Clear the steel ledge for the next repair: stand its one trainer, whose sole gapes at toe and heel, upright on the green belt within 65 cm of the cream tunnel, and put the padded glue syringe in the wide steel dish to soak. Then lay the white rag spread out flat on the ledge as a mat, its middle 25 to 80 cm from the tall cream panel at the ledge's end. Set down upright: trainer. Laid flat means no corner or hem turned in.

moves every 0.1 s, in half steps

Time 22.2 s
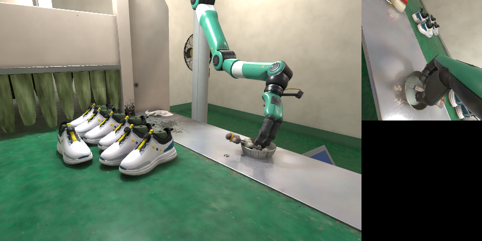C517 R571568437470595507475500403041t521527653i530589654m505589654

R478424533506490502500
R459440554510484501500
R444468569512478503500
R436492576516474503500
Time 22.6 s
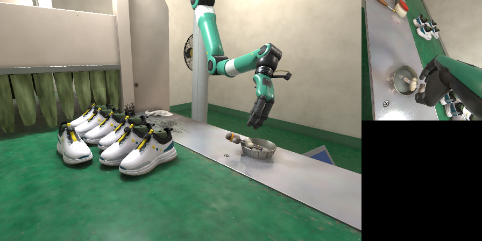C517 R563554447469595508486504401044t521526653i530590654m505590654

R435504580518472503500
R434504578516470505500
R433506580516470505500
R435506580518470503500
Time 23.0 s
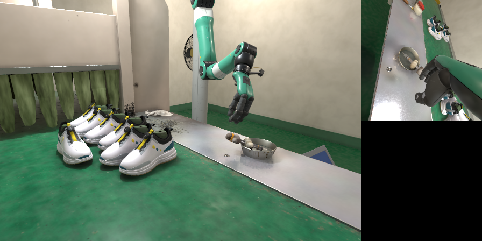C517 R549555465464593511509515402044t521526653i530590654m505590654

R435506580518470503500
R435506580518470505500
R435506582518470505500
R435506580518468503500
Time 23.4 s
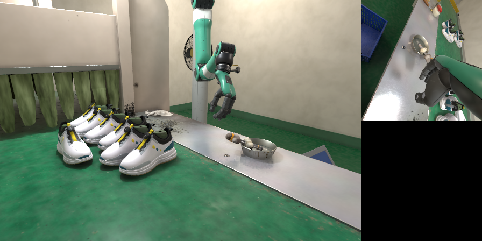C517 R534556483459590513531527409044t521526653i530590654m505590654

R433506580518468503500
R433506580518470505500
R435506580518470505500
R435506580518470503500
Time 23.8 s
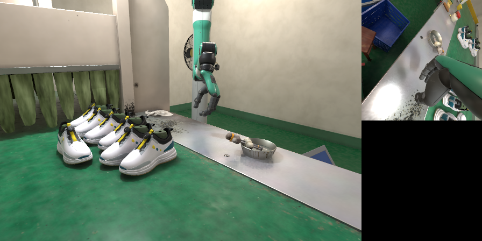C517 R519557501453588512552538423044t521526653i530590654m505590654

R435506582518470503500
R435506582518468505500
R435506582518470505500
R435506582518470505500
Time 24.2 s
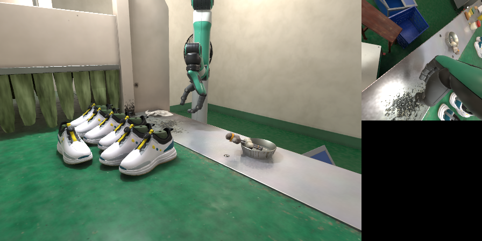C517 R505558519449585511567547443044t521526653i530590654m505590654

R435504580516470505500
R435504580516472505500
R435506582516474505500
R437506584516474505500
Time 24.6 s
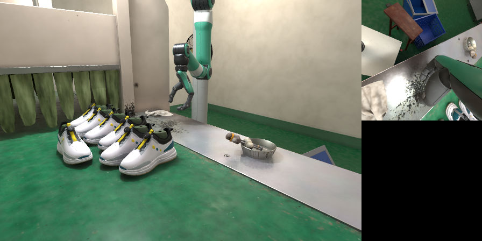C517 R490558536445583507576554465044t521526653i530590654m505590654

R443508587516474505500
R447510591516476503500
R453510595514480503500
R457510595512482505500
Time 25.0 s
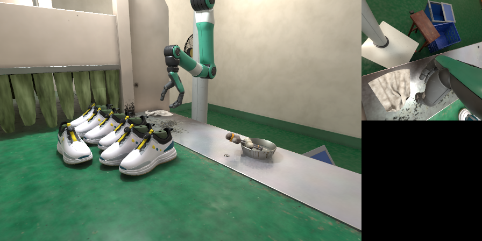C517 R478560556443582504581557485044t521526653i530590654m505590654

R461512592512482505500
R465510584512482503500
R474508566510486503500
R483506545508492504500
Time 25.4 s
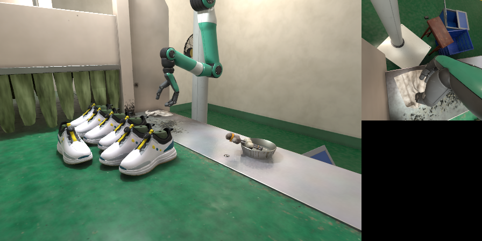C517 R470562574441581501581559499044t521526653i530590654m505590654

R489502523
R496502508
hold
hold
